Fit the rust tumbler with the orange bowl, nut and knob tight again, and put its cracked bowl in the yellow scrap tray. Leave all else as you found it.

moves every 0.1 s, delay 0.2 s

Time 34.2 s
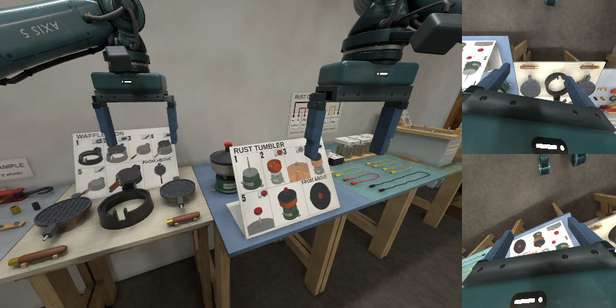C521 R542526316500600500401500486110e601506284 L451527336500600499401500485110e409506284 E492521

hold
E496510
E488533
E478560
E472575
E474568
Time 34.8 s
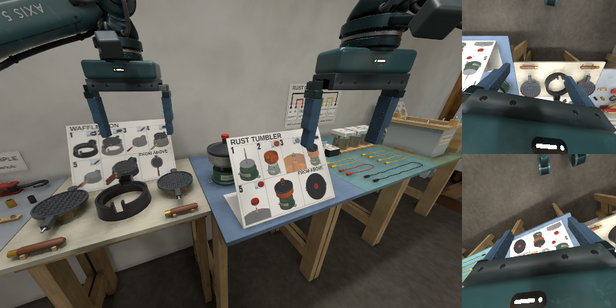C528 R538524318500600500402500481110e599503289 L446525334500600499402500481110e407504280 E489527

E484543
hold
hold
hold
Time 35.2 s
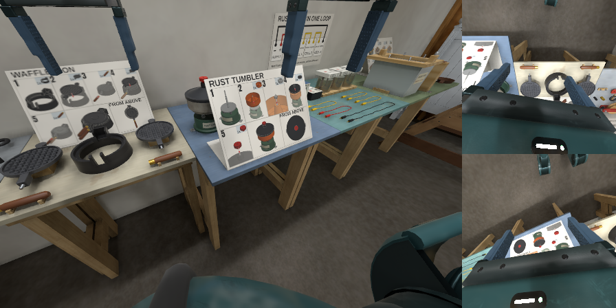C541 R530519323500600500404500472110e593499299 L437521330500600499404500472110e403499273 E484541

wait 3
R500499500 L500499500
R500496500e500496500 L500496500e500496500
R500491500e500491500 L500491500e500491500
R500487500e500486500 L500486500e500486500
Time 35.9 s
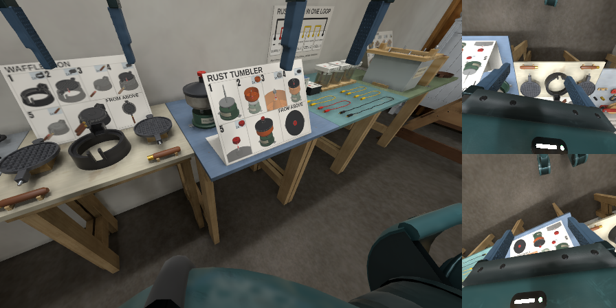C541 R530519323500600499404500472110e593498299 L437520330500600499404500472110e403499273 E484541

R500482500e500482500 L500482500e500482500
R500477500e499479500 L500477500e501479500
R500474500e498478500 L500475500e503478500
R500477500e499479500 L500477500e502479500
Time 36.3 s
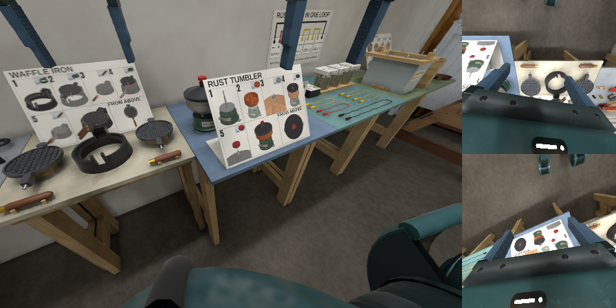C541 R530518323501600500404500472110e592498299 L437520330500600499404500472110e403499273 E484541

R500480500e500480500 L500480500e500480500
R500481500e500480500 L500481500e499480500
R500480500e500480500 L500480500e500480500
R500481500e500481500 L500481500e500481500
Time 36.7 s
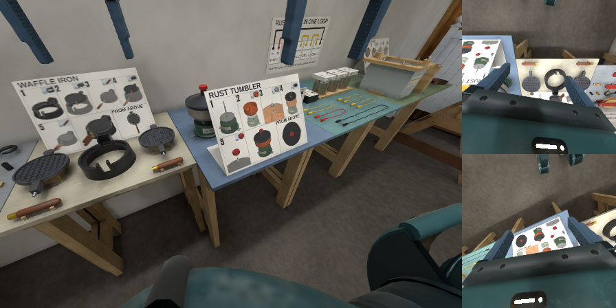C541 R530517323500600500404500472110e592497299 L437519330500600499404500472110e403497273 E484541

R500482500e500481500 L500482500e499481500
R500481500e500480500 L500481500e500480500
R500481500e500480500 L500481500e500481500
R500480500e500480500 L500480500e500480500
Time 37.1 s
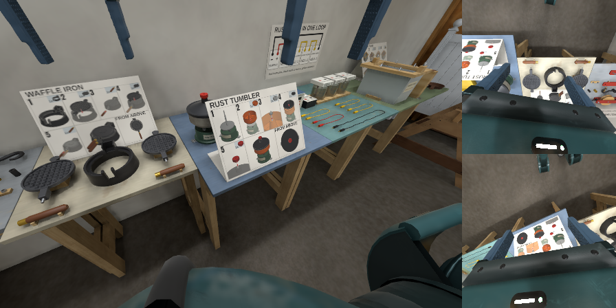C541 R530517323501600500404500472110e592497299 L437519330500600499404500472110e403497273 E484541

R500479500e500480500 L500479500e500480500
R500479500e500480500 L500479500e500480500
R500481500e500480500 L500481500e500480500
R500482500e501481500 L500482500e499481500
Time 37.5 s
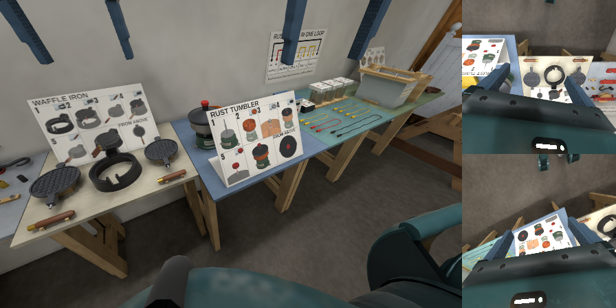C541 R530517323500600500404500472110e592498299 L437518330500600499404500472110e404498273 E484541

R500480500e500480500 L500480500e500480500
R500479500e500480500 L500480500e500480500
R500480500e500480500 L500481500e500480500
R500483500e501481500 L500482500e499481500
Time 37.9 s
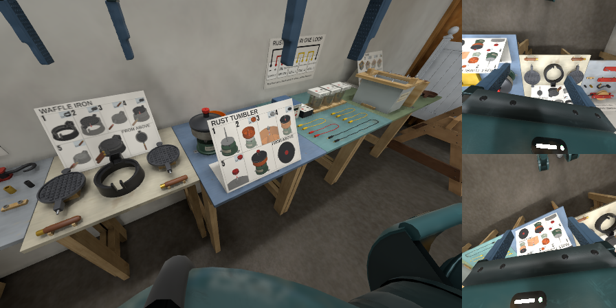C541 R530517323500600500404500472110e592498299 L437519330500600499404500472110e403498273 E484541

R500486500e502483500 L500486500e497482500
R500491500e502488501 L500491500e497488500
hold
hold
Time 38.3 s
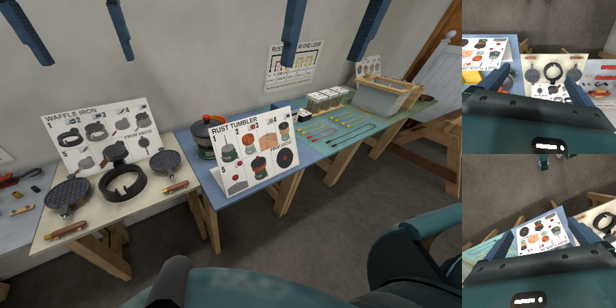C541 R530519323500600500404500472110e593498300 L437520330500600499404500472110e402498273 E484541

hold
hold
L500499500
B502498501
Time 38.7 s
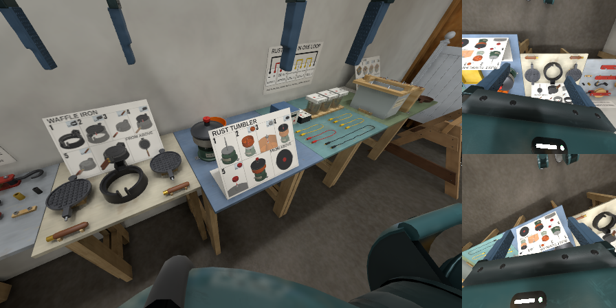C541 R530519323500600500404500472110e593499300 L437520330500600499404500472110e402499273 E484541

B505494504
B508490506
B511486509
B514483511
B517479513
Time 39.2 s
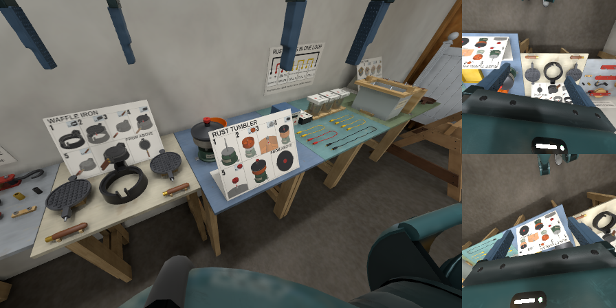C541 R530519323501600500404500472110e593499301 L437520330500600500404500472110e403499274 E484541

B520476515
B523473518
B525470520
B527468521
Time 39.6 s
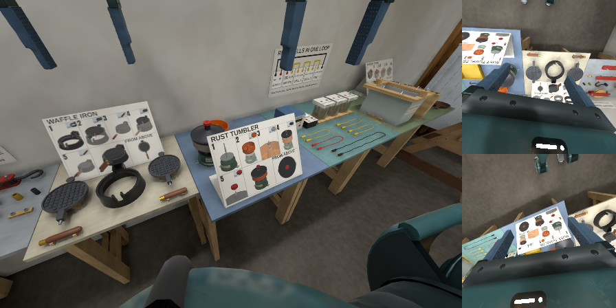C541 R530519323501600500404500472110e593499302 L437520330500600500404500472110e403499274 E484541

B528467521
B530465522
B530464524
B531463524
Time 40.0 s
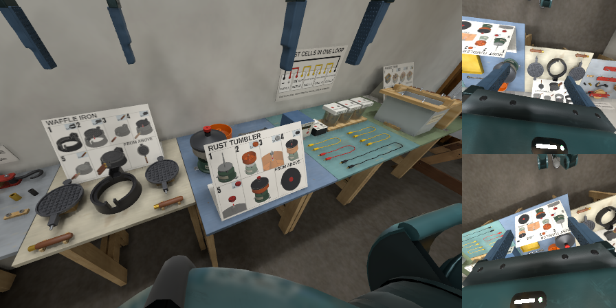C541 R530519323501600500404500472110e593499300 L437520330500600500404500472110e403499273 E484541

B531463524
B531463524
B531464524
B530465523
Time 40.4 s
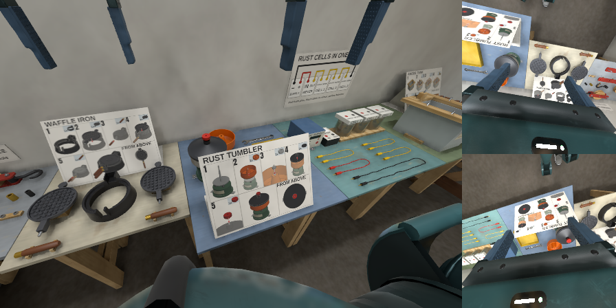C541 R530519323500600500404500472110e593499303 L437520330500600499404500472110e403499274 E484541

B528466521
B526468520
B525470519
B522473518
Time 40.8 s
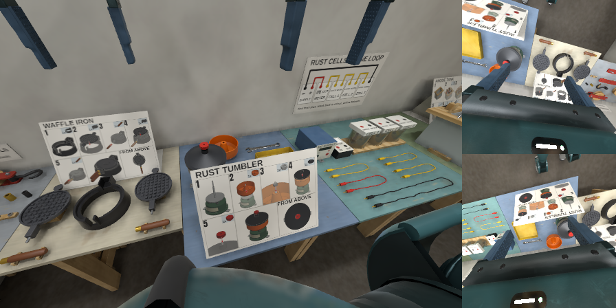C541 R530519323500600499404500472110e593499302 L437520330500600499404500472110e403499274 E484541

B520476516
B517480513
B514483511
B511487508
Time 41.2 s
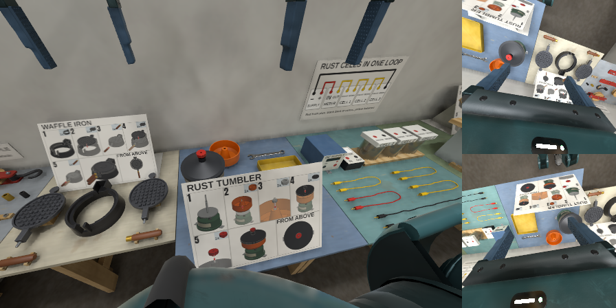C541 R530519323500600499404500472110e593499301 L437520330500600499404500472110e403499274 E484541

B508491506
B505494504
hold
hold
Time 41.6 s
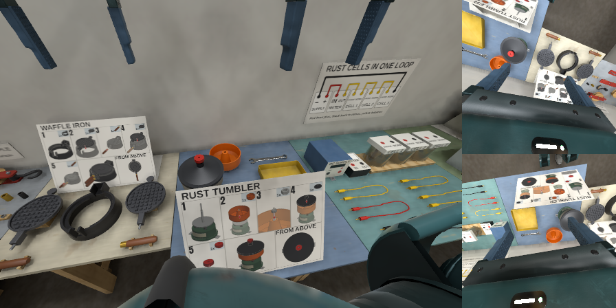C541 R530519323500600499404500472110e593499300 L437520330500600499404500472110e403499273 E484541

hold
hold
hold
hold
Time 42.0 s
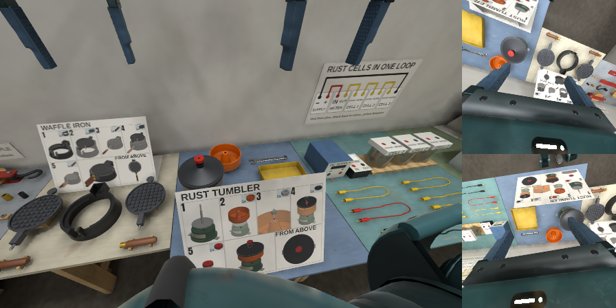C541 R530519323500600500404500472110e593499300 L437520330500600499404500472110e403499273 E484541

hold
R492508504500513500460e497492496 L493510499500487500460e493495491
R483517510500527500460e492489496 L486521497500472500460e486492482
R475523513500538500460e486490502 L479529496500460500460e480497481
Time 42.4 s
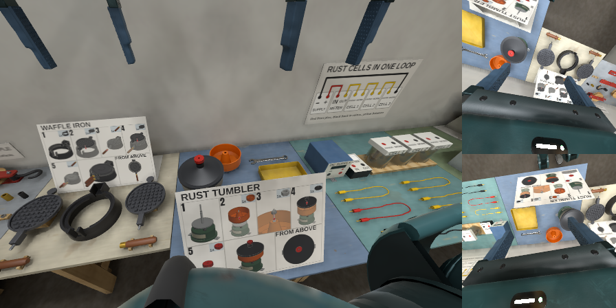C541 R529521324500600499402500480107e592497299 L436522330500600499407500464110e401498271 E484541

R471528516500546500460e481491506 L475535496500453500460e477505483
R469531518500549500463e478491508 L474537496500451500460e476508484
R469531518501549501500e476494510 L474537495500450499464e478509484
R469530518501550501500e474496512 L475536495501449500500
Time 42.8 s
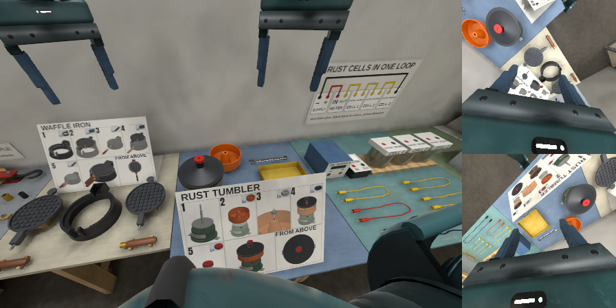C541 R515534331501600499415501552066e584493301 L424539328500600499458499409069e392499264 E484541

R469530518500550501500e471496512 L475536495500450500500
R469531518500550500500e468495511 L474536495500450500500e481514489
R469531518501550500500e466496509 L474537496500449500500e482515489
R469531518501550501500e465498508 L474537496501449500500e486512489
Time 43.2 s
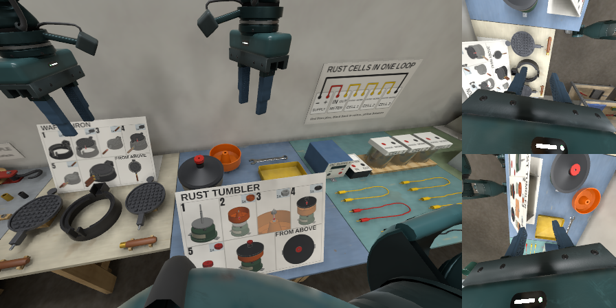C541 R503546338501600499465501594052e571491306 L414553326500600499523499403047e384504258 E484541

R469530518501549501500e465503511 L475536495500450500500e488510489
R469530518500550501500e466511516 L475536495500450500500e489510490
R469531518500550501500e467515516 L475537496500450500500e487515492
R469531518501550500500e468520516 L474537496501450500500e486520492
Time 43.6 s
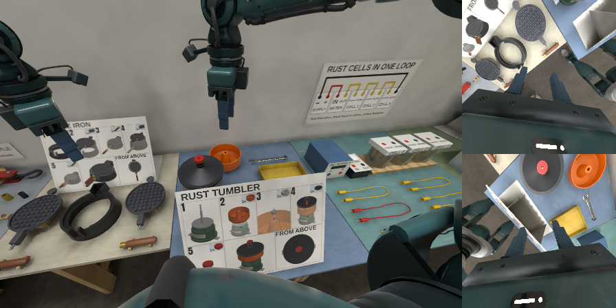C541 R490560346500600499539500592052e555492311 L403569324500600500585500447047e378508254 E484541

R469531517501550500500e467522515 L475536495501451500500e487521492
R469531517501550501500e467524513 L479529496500460500500e490518494
R471532517501548501500e469527512 L485520498500471500500e492517496
R477536514500538501500e474529511 L493510499500484500500
